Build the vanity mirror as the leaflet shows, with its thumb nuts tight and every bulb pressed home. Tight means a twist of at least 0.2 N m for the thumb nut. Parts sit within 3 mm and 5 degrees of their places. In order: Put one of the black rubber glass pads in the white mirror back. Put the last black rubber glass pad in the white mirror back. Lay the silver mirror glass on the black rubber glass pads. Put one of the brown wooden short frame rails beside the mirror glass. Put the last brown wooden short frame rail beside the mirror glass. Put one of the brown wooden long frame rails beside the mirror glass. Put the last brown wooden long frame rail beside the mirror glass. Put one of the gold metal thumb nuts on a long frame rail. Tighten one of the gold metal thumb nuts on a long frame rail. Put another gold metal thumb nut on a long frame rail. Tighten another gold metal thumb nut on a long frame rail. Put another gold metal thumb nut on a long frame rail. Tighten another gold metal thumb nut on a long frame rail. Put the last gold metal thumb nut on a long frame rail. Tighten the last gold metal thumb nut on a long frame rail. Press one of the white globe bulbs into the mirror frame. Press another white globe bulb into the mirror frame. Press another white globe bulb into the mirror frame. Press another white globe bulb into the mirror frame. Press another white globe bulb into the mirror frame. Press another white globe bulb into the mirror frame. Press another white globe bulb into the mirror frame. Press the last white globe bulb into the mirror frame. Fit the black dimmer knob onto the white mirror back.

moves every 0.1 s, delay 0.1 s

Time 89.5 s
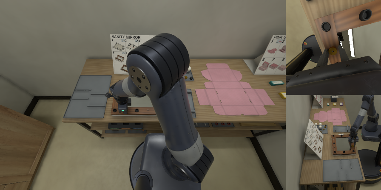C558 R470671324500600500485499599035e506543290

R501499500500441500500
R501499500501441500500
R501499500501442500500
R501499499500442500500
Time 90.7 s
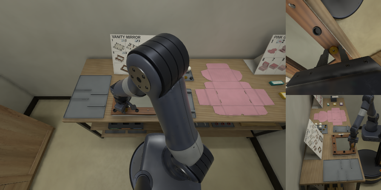C558 R470671325499600500471500404035e506544290

R501500500501441500500
R501500500500441500500
R501500500500442500500
R500499500501440500500
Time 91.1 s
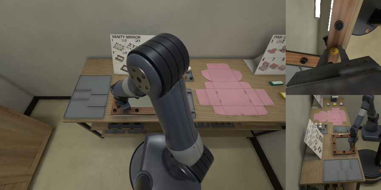C558 R471671325499600500556500417035e506544290

R500499499501440500500
R501499499500441500500
R501500499500441500500
R501500500501441500500
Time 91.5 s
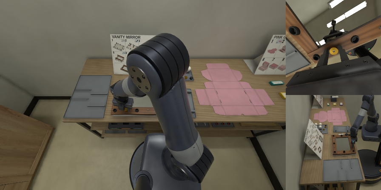C558 R470671324500600500600500493035e506543290

R501499500501446500500
R501499499500466500500
R501499499500492500482
R501499500500523500500
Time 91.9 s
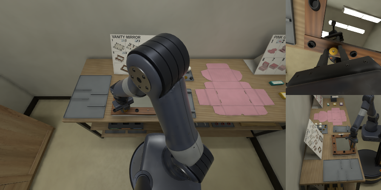C558 R471671324500600500585500553035e506543290

R501499500500547500500
R501500500500557500500
R501500500500558500500
R500500499500559501500
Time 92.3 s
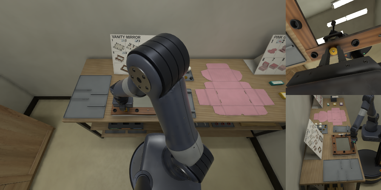C558 R471671324500600500599500487025e506543290

R500500499500559501500
R500500499500558501500
R499500500500560501500
R499500500500560501500
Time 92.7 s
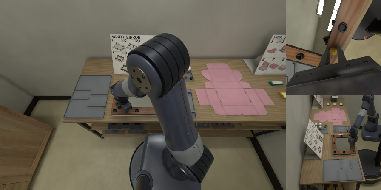C558 R471671324500600500551500414025e506543290

R499500500500558501500
R499500501500559501500
R499500501500559501500
R499500501500558501500
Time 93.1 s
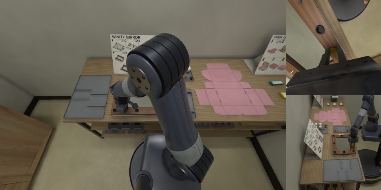C558 R471671324500600500465500406025e506543290

R499500502500559501500
R499500502500559501500
R499500503501559501500
R499500503501559501500
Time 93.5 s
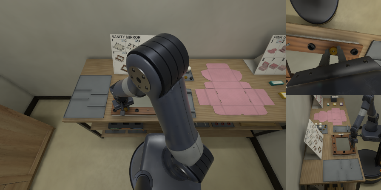C558 R471671324500600500405500469025e506544290

R499500503501558501500
R500500503501558501500
R500500502501559500500
R500500502501559500500
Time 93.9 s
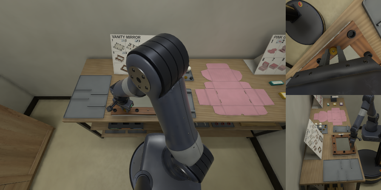C558 R471671324500600499417500555025e506544290

R500500502501559500500
R501500502501559501500
R501500501501558501500
R501500501500559500500
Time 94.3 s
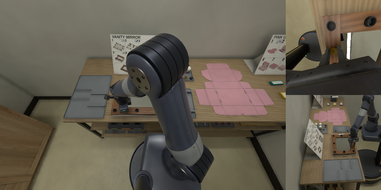C558 R470671324500600500491500600025e506544290

R501500501500555500500
R501500500500534500500
R501500500500512500500
hold
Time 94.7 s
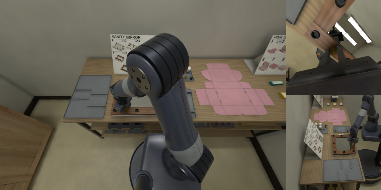C558 R470671324500600500552500586025e506544290

hold
R501500500501475500514
R501500500501450500510
R501500500500442500500
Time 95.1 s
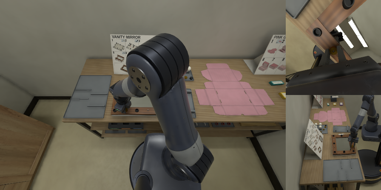C558 R470671324500600501528500596030e506544290

R501500500500442500500
R500499500500442500500
R500499499500441500500
R501499499501441500500
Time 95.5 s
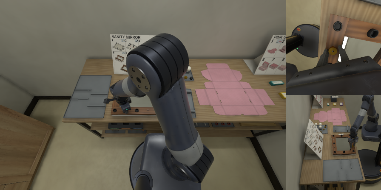C558 R470671324500600500443500582035e506544290

R501500500501441500500
R501500500500441500500
R501499500500442500500
R501499500500441500500
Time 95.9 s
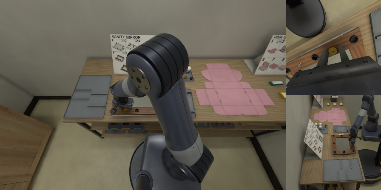C558 R470672324499600500400499507035e506544290

R501500500500441499500
R501500500501441500500
R501499499500441500500
R501499499500442500500
